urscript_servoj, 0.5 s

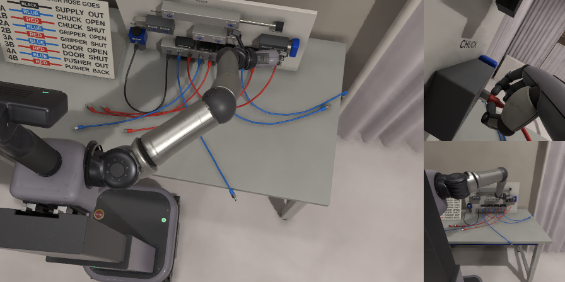R joints 112 55 24 78 39 66 -26, 539 -554 965, 41 -43 -80, -11 -90 43, 5, tips 11 27 90, 15 51 92, 5 38 53, -9 36 47. Torso joints 834. Base. Camera -179 -425 2281, 30 4 -95, 9 -100 -2
servoj([1.9553, 0.9649, 0.4139, 1.3637, 0.6734, 1.1592, -0.4557])
rq_move(238)
set_thumb([0.011, 0.027, 0.090])
set_index([0.015, 0.051, 0.092])
set_middle([0.005, 0.038, 0.053])
set_ring([-0.009, 0.036, 0.047])
set_torso([0.834])
set_base([0.000, 0.000, 0.0000])

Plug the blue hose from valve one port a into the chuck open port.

servoj([2.1374, 1.1479, 0.3553, 1.5442, 0.5183, 1.1121, -0.4189])
rq_move(218)
set_thumb([0.014, 0.023, 0.090])
set_index([0.014, 0.057, 0.091])
set_middle([0.005, 0.037, 0.061])
set_ring([-0.009, 0.034, 0.054])
set_base([0.000, 0.000, -0.0008])
